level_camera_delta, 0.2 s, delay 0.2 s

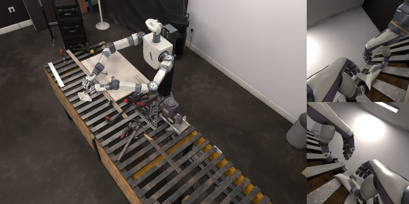R -532 1573 1435, -29 81 -51, -41 -58 -70, 42, tips 15 18 124, 21 76 126, 4 75 125, -12 76 122, -28 78 109. L -462 1551 1368, -54 84 -4, 84 55 6, 40, tips 15 -20 124, 21 -74 125, 4 -75 125, -12 -75 122, -27 -77 109. Base. Camera 2492, 3 77 63, 100 -4 0

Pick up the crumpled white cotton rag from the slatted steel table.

R487544468499500501501t500500500i500500500m500500500r500500500l500501500 L500500500500500500501t500500500i500499500r500501500 B500500500
